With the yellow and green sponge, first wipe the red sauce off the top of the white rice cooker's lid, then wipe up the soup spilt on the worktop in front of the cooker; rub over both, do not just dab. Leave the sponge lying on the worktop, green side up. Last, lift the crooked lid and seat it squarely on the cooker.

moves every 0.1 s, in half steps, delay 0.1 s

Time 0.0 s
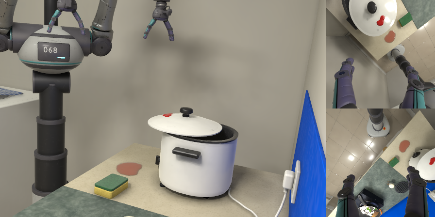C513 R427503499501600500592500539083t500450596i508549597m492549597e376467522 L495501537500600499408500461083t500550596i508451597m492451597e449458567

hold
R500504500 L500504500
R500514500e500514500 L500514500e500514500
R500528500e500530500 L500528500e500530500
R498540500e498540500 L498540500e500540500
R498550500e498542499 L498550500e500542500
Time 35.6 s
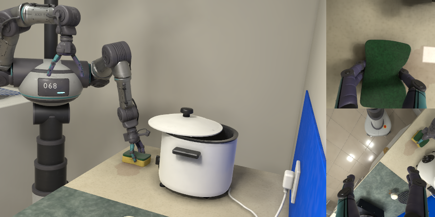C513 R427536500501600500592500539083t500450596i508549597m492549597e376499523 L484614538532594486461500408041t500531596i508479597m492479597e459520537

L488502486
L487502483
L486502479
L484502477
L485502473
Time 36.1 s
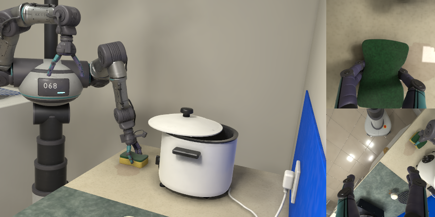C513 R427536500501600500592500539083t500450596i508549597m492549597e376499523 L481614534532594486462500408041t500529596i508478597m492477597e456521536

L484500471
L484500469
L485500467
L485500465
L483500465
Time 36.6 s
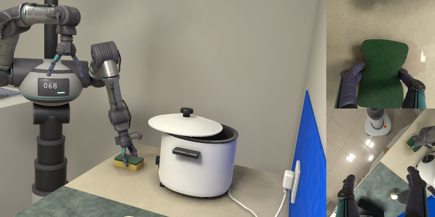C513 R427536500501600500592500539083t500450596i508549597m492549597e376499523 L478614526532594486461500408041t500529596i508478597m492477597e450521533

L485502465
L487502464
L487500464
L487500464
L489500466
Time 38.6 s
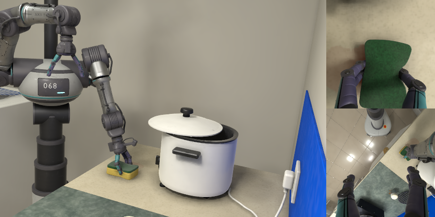C513 R427536500501600500592500539083t500450596i508549597m492549597e376499523 L475614510532594486461499408041t500531596i508479597m492478597e443524530

L517502533
L518502537
L516502537
L516502537
L516502539
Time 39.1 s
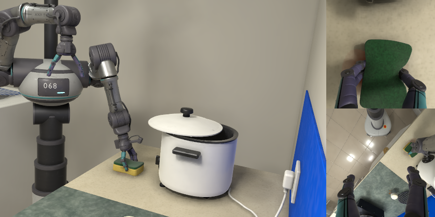C513 R427536500501600500592500539083t500450596i508549597m492549597e376499523 L479614519532594486461499408041t500531596i508479597m492479597e449522532

L516500539
L516500539
L514502540e518498508
L512502540
L512502538
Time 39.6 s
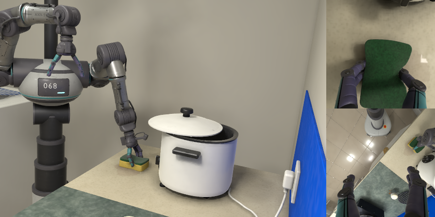C513 R427536499501600500592500539083t500450596i508549597m492549597e376499523 L483614528532594486461500408041t500531596i508479597m492479597e455521535

L511502534
L510500532
L508500533t500492500
L508502531
L505502526
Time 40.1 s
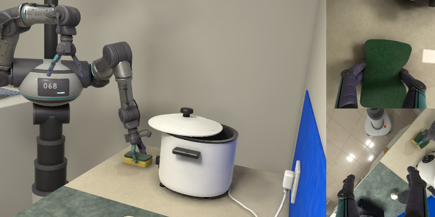C513 R427536500501600500592500539083t500450596i508549597m492549597e376499523 L486614537532594486461500408041t500531596i508479597m492479597e460520538

L502500524
L502500522
L501502520
hold
hold
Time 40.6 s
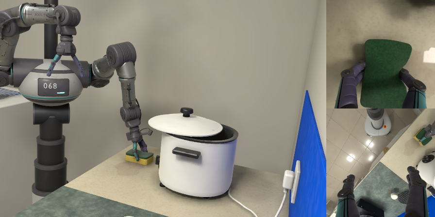C513 R427536500501600500592500539083t500450596i508549597m492549597e376499523 L487614542532594486461500408041t500531596i508479597m492479597e463520540

hold
L498502499
L492502494
L489500488
L486500485
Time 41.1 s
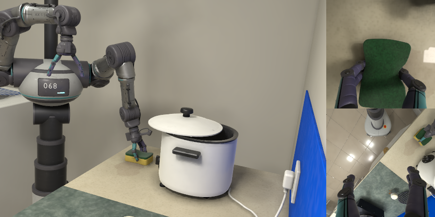C513 R427536500501600500592500539083t500450596i508549597m492549597e376499523 L486614541532594486461500408041t500531596i508479597m492478597e463521539

L485502481
L484502477
L483500475
L485500473
L484500469
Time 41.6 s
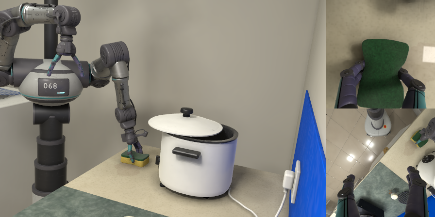C513 R427536500501600500592500539083t500450596i508549597m492549597e376499523 L482614536532594487461500408041t500530596i508478597m492477597e458520537

L483500467
L483500467
L483500465
L485500465
L485502465
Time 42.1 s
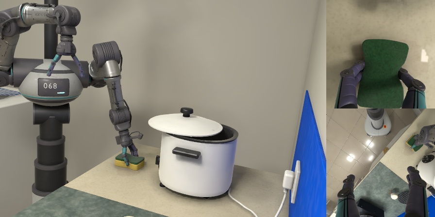C513 R427536500501600500592500539083t500450596i508549597m492549597e376499523 L478614527532594487461500408041t500530596i508478597m492477597e451521534

L487500464
L486500462
L487500464
L487500466
L487500466
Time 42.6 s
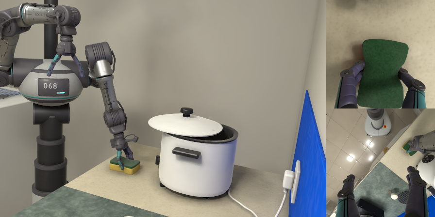C513 R427536500501600500592500539083t500450596i508549597m492549597e376499523 L475614518532594486461500408041t500530596i508478597m492477597e445522532

L490500468
L490500470
L491502471
L491502473
L494502475
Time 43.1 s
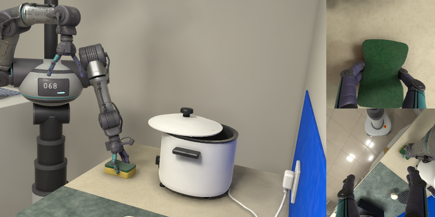C513 R427536500501600500592500539083t500450596i508549597m492549597e376499523 L472614510532594487461500408041t500530596i508478597m492477597e440524530

L496502476
L498502478
L501502479
L502502485
L505502495
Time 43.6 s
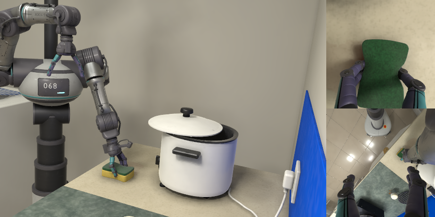C513 R427536500501600500592500539083t500450596i508549597m492549597e376499523 L471614504532594487461500408041t500530596i508478597m492477597e438526529

L507502504
L509500512
L512500515
L513500519
L512500524
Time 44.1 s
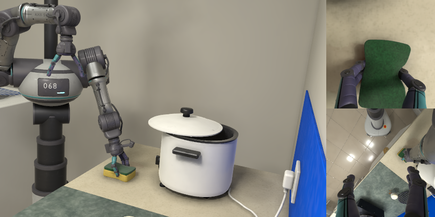C513 R427536499501600500592500539083t500450596i508549597m492549597e376499523 L473614505532594486461500408041t500530596i508479597m492478597e440526529

L513502526
L513502528
L514502530
L516502531
L514502531
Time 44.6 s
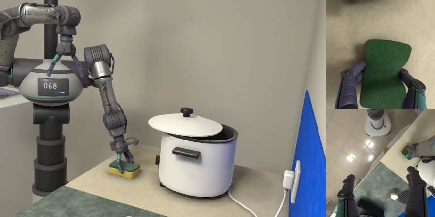C513 R427536500501600500592500539083t500450596i508549597m492549597e376499523 L476614512532594486461499408041t500531596i508479597m492478597e444524531

L514502531
L515502533
L515500535
L515502535
L515502535
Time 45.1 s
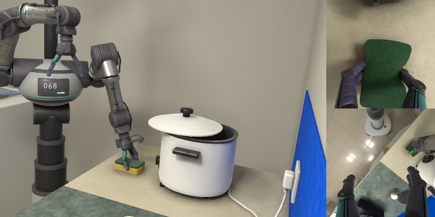C513 R427536500501600500592500539083t500450596i508549597m492549597e376499523 L480614520532594486461500408041t500531596i508479597m492479597e450522533

L515502535
L515502535
L513502536e516500506
L513500536
L511502536
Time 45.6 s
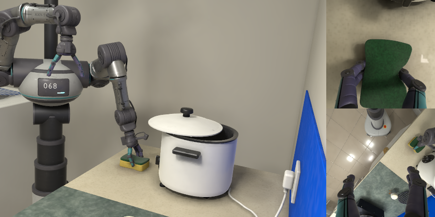C513 R427536500501600500592500539083t500450596i508549597m492549597e376499523 L484614529532594486461500408041t500531596i508479597m492479597e456521535

L511502534
L508502533
L508502533
L508502531
L507502529
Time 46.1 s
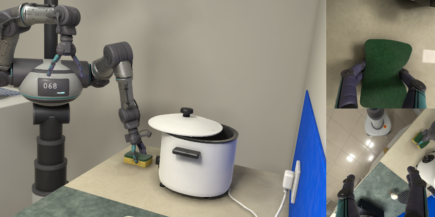C513 R427536499501600500592500539083t500450596i508549597m492549597e376499523 L486614537532594486461500408041t500531596i508479597m492479597e461520538

L507500529
L507500527
L504500524
L501502520
L503502518
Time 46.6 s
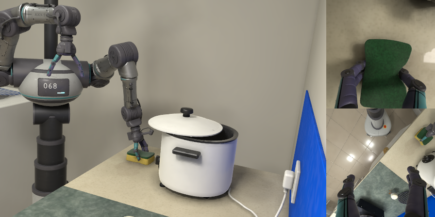C513 R427536500501600500592500539083t500450596i508549597m492549597e376500523 L488614543532594486461500408041t500531596i508479597m492479597e465520541

L502502516
hold
hold
hold
L498502499
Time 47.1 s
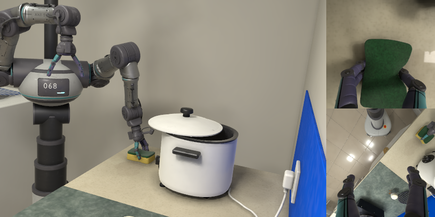C513 R427536499501600500592500539083t500450596i508549597m492549597e376499523 L488614546532594486461500408041t500531596i508479597m492479597e467520542

L494502493
L493500489
L490500486
L489502482
L491502480
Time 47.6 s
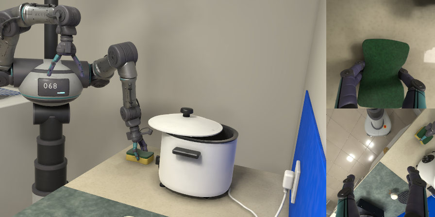C513 R427536500501600500592500539083t500450596i508549597m492549597e376500523 L486614543532594486461500408041t500530596i508478597m492478597e465520541

L490500478
L489500474
L489500472
L487500472
L484502469
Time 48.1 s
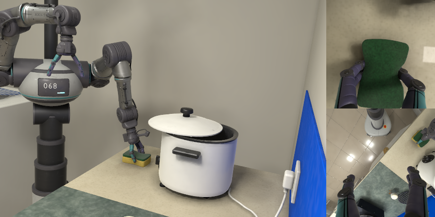C513 R427536500501600500592500539083t500450596i508549597m492549597e376499523 L484614537532594487462500408041t500530596i508478597m492477597e460520538

L483502467
L485502465
L487502464
L487502464
L487502464
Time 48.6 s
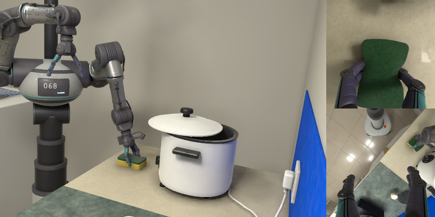C513 R427536500501600500592500539083t500450596i508549597m492549597e376500523 L480614528532594487461500408041t500530596i508478597m492477597e453521535

L484500463
L484500461
L486500462
L487502464
L486502462
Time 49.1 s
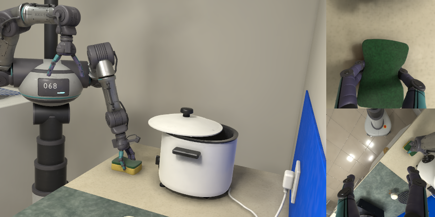C513 R427536500501600500592500539083t500450596i508549597m492549597e376500523 L476614518532594487461500408041t500530596i508478597m492477597e447522532

L488500462
L490500461
L491500463
L491500465
L492500467
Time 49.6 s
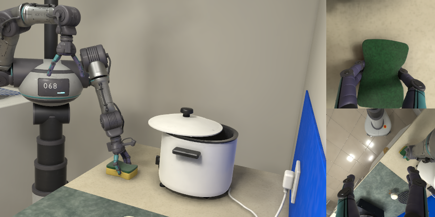C513 R427536500501600500592500539083t500450596i508549597m492549597e376499523 L473614508532594487461500408041t500530596i508478597m492477597e441525530

L492502469
L494502470
L495500474
L496500476
L496500478
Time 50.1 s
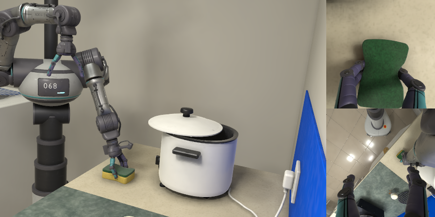C513 R427536500501600500592500539083t500450596i508549597m492549597e376500523 L472614500532594487461500408041t500530596i508478597m492477597e438528529

L497502480
L498502484
L499502488
L500500492
hold
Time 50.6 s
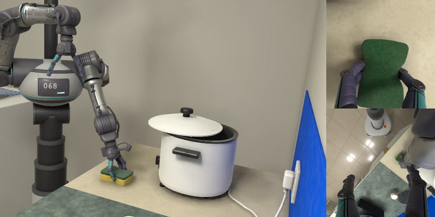C513 R427536500501600500592500539083t500450596i508549597m492549597e376499523 L471614496532594486461500408041t500530596i508478597m492477597e437530528

hold
hold
L500498500
L500496500t500494500i500506500
Lt500500501i500499501m500499501
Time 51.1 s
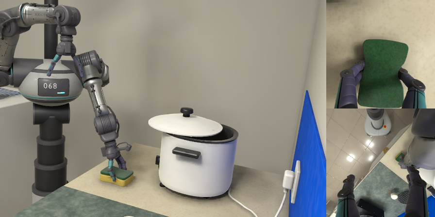C513 R427536500501600500592500539083t500450596i508549597m492549597e376500523 L471614496532594486461500408041t500530596i508478597m492477597e437530528

Lt500510501i500486501m500486501
Lt500516499i500477499m500478499
Lt500515499i500479498m500479498
Lt500511498
Lt500504499i500494499m500494499
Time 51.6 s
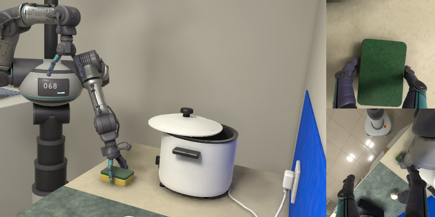C513 R427536499501600500592500539083t500450596i508549597m492549597e376500523 L471613496532594486461500408080t500546596i508455598m492455597e437530528

Li500499500m500499500
hold
Li500501500
hold
hold
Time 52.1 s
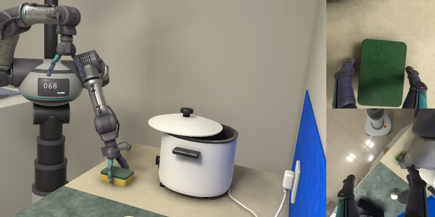C513 R427536500501600500592500539083t500450596i508549597m492549597e376500523 L471613496532594486461500408083t500548596i508453597m492452597e437530528

L498486500
L498472500
L497464503
L497458505
L498450507e500458516
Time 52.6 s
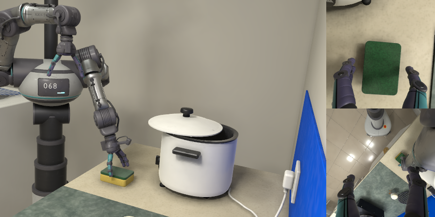C513 R427536500501600500592500539083t500450596i508549597m492549597e376500523 L471607496532594486461500408083t500548596i508453597m492452597e436526529

L498446509
L498442509
L498436507t500497501i500501500m500501500
L498432509t500494501i500505500m500505500e498452532
L501430512t500491501i500508500m500508500e501452537
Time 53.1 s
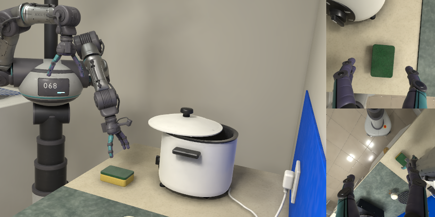C513 R427536499501600500592500539083t500450596i508549597m492549597e376499523 L470592498532594486461500408082t500547596i508454597m492453597e435514535

L504428515500502500500t500496500m500510500e498452540
L506426517500504498500t500498500m500504500e496454540
L509426518499506496500t500499500i500504500m500504500
L513428517497506497500
L519428516497508497500t500497500i500502500
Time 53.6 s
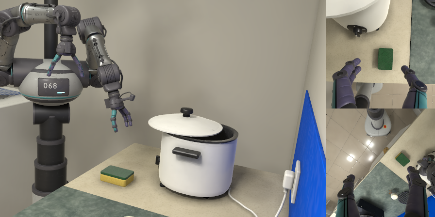C513 R427536500501600500592500539083t500450596i508549597m492549597e376499523 L472572502533593484458500409067t500541597i508462597m492463597e434501546

L523430517499508494500i500499500m500499500
L527434518497508495500t500493500i500506500m500505500
L531440517497508495500t500501500i500501500m500500499
L537444515497510497500t500498500i500502500m500501500
L542446512497510497500t500501500i500498500m500498500
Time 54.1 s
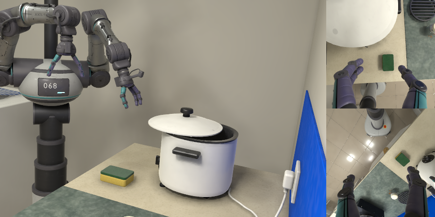C513 R427536500501600500592500539083t500450596i508549597m492549597e376499523 L479554507536591479451499413060t500537597i508466597m492465597e435494557

L548450508499508494500t500500499
L547458506499508494500
L551462505497508495500
L552466503497508497500
L554476501497508497500
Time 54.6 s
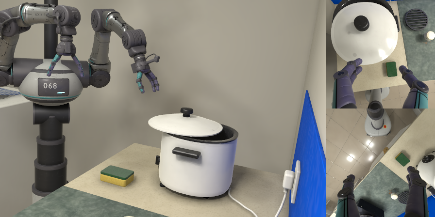C513 R427536500501600500592500539083t500450596i508549597m492549597e376499523 L492542509538589474444499417062t500537596i508464597m492464597e443491562

L554484501497508495500
L554490501499508494500
L551494497497506497500
L548500496497506497500
L548502496499506496500
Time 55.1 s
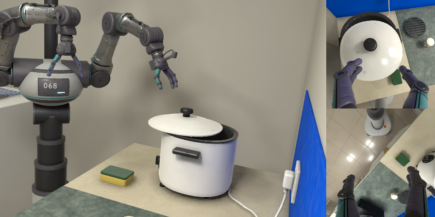C513 R427536500501600500592500539083t500450596i508549597m492549597e376499523 L507539508539587469439499421062t500537596i508464597m492464597e454494563

L544504495499506496500
L538506494497506497500
L534508495
L532510496
L526510497
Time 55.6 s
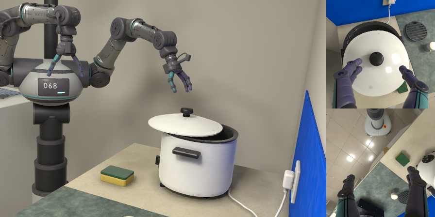C513 R427536500501600500592500539083t500450596i508549597m492549597e376499523 L518541507539586466435500424062t500537596i508464597m492464597e463499562

L518508497
L510504498
hold
hold
hold
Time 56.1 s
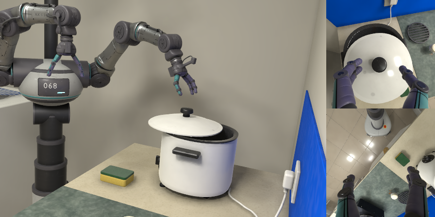C513 R427536500501600500592500539083t500450596i508549597m492549597e376499523 L521543507539586466435500424062t500537596i508464597m492464597e466502560

hold
hold
L498498500
hold
hold
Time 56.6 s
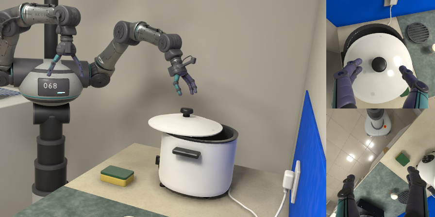C513 R427536500501600500592500539083t500450596i508549597m492549597e376499523 L521542507539586466435500424062t500537596i508464597m492464597e466501560

hold
L500506500t500497500i500502500m500503500
L501512498t500491500i500505500m500505500
L501518498t500498501i500500499m500501500
L500522500t500498500i500502500m500502500
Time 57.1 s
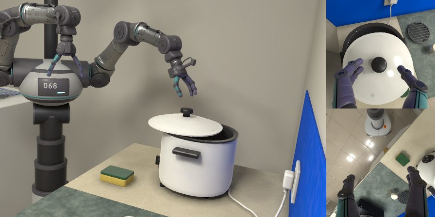C513 R427536500501600500592500539083t500450596i508549597m492549597e376499523 L521544506539586466435500424054t500532596i508467597m492467597e466502560

L500526500t500488499i500510500m500510500
L502528500t500502500i500501500m500500499
L502530500t500504500i500498500m500498500
L502528500
L502526500
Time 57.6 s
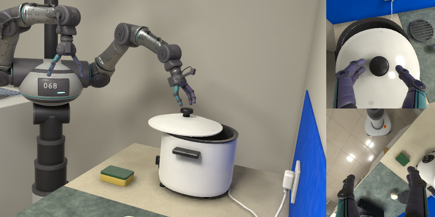C513 R427536500501600500592500539083t500450596i508549597m492549597e376499523 L522552506539586466435500424053t500532596i508469597m492468597e467503559

L502524500
L500520500
L500514500
L500508500
hold
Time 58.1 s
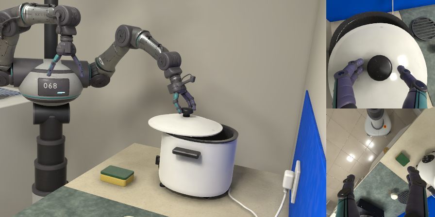C513 R427536500501600500592500539083t500450596i508549597m492549597e376499523 L522557506539586466435500424056t500534596i508467597m492467597e468505557

hold
Lt500497500i500501500m500501500
Lt500494500i500504500m500504500
hold
Li500505500m500504500
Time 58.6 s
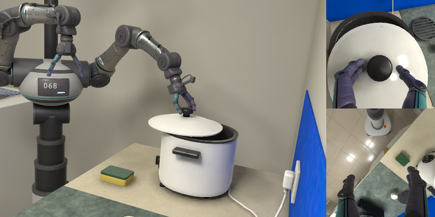C513 R427536500501600500592500539083t500450596i508549597m492549597e376499523 L522557506539586466435500424051t500531596i508469597m492469597e468505557

Li500505500m500504500
Li500505500m500504500
Lt500499500i500505500m500505500
Lt500497500i500505500m500505500
Lt500495500i500500499m500500499
